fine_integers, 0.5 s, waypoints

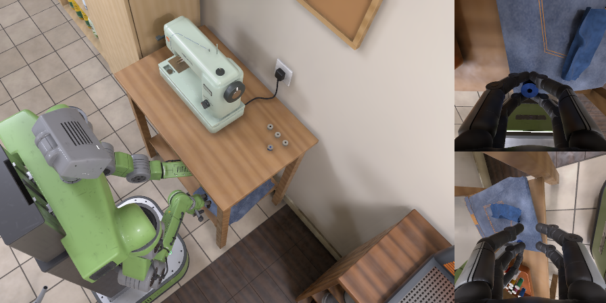R 385 -66 135, 42 -4 -91, -90 10 -42, 18, tips 18 -17 147, 18 17 146, -18 17 147, -18 -17 147. L 471 8 86, -1 1 -100, 0 -100 -1, 0, tips 19 4 147, 18 -7 147, -18 -6 146, -18 6 146. Camera 84 -542 1831, 30 33 -89, 79 -62 3
38548,-6557,13542,-18790,20907,-4641,1829,1841,-1750,14669,1843,1680,14640,-1842,1697,14650,-1842,-1687,14655,47120,759,8572,-31364,45,197,0,1897,442,14667,1842,-747,14694,-1842,-644,14643,-1842,567,14604

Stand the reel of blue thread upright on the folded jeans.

38544,-6542,13541,-18790,20900,-4646,1829,1841,-1744,14669,1842,1759,14694,-1842,1699,14646,-1842,-1690,14651,47443,128,6208,-31425,33,67,0,1887,-177,14377,1842,188,14268,-1842,173,14306,-1842,-166,14286
